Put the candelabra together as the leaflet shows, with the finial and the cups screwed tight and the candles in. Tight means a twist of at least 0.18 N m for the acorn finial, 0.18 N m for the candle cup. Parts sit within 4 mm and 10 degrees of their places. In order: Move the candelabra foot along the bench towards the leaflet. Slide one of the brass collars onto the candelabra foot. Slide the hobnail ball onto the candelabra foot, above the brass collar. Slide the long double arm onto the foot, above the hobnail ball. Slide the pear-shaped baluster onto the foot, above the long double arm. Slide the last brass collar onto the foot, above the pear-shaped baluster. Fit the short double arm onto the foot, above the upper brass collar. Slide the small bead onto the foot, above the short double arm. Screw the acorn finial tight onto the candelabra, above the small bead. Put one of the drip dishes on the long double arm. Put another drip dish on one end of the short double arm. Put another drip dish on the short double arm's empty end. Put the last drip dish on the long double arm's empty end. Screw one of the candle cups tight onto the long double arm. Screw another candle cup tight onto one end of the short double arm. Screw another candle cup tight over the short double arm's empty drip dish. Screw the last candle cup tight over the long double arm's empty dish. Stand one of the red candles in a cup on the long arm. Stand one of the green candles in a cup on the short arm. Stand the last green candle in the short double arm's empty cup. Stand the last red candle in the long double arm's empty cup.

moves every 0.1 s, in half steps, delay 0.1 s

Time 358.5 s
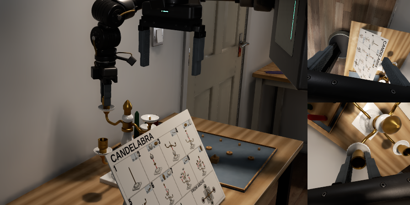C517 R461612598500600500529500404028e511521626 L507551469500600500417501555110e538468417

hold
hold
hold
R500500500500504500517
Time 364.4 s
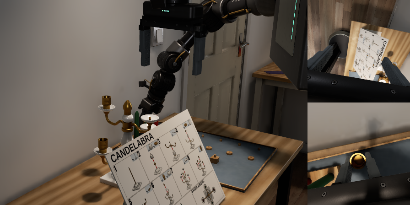C517 R489659678462590522551500586029e553547677 L507551469500600500417500555110e538468417

hold
R501476494500498500500
R507450486500492500500e507462517
R516420466500484500500e523440531
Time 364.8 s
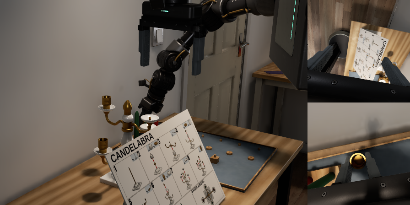C517 R489657678462590522550500586029e553547678 L507551469500600500417501555110e538468417

R527404443499478498500
R534396420500472500500
R537400404500468500500
R538406391500464500500
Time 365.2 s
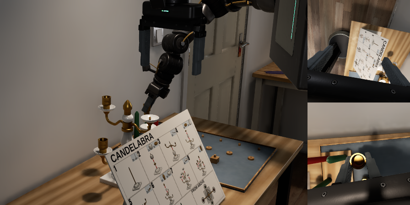C517 R495638665459590516536500593029e559534684 L507551469500600500417501555110e538468417

R536412385499460498500
R533418380499458498500e488460496
R528422376499458498500
R522430370502460499500
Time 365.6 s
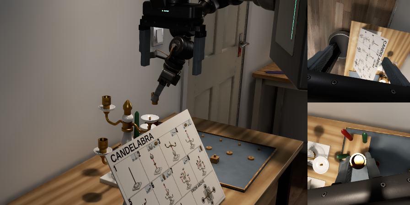C517 R502620642456590504509500600029e561526687 L507551469500600499417501555110e538468417

R518438364502460499500
R515446356500460500500e405464436
R512454351499460498500e393462418
R502464350499464498500e384466397
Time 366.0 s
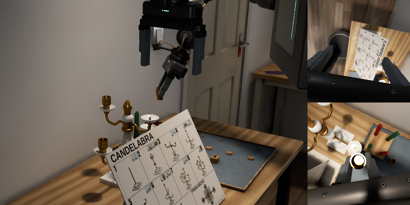C517 R505608615456590492482500598029e548520679 L507551469500600499417501555110e538468417

R490474355501468497500e394476388
R482484363500472500500e409484388
R480494379500476500500e426490396
R485504412e449502419
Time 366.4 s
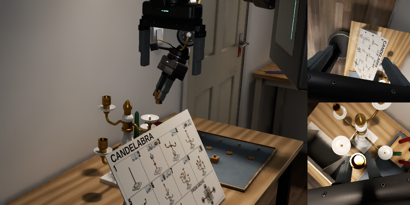C517 R503604587460590484461500592029e527514657 L507551469500600500417500555110e538468417

R490508445498494501500e470504448
R496508476e487506477
hold
hold
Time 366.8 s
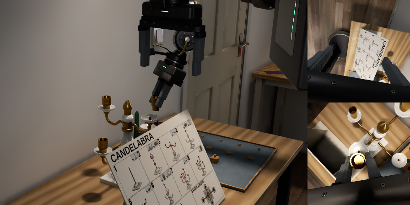C517 R501605577460590481457500590029e519514645 L507551469500600500417500555110e538468417

hold
hold
R487504492
R476510485
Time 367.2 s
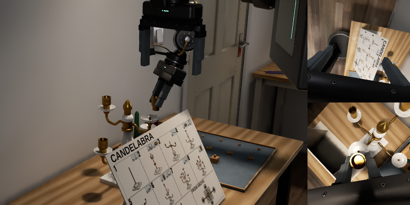C517 R501605577460590481457500590029e519515645 L507551469500600500417500555110e538468417

R477518487
R487520492
R496514498
hold
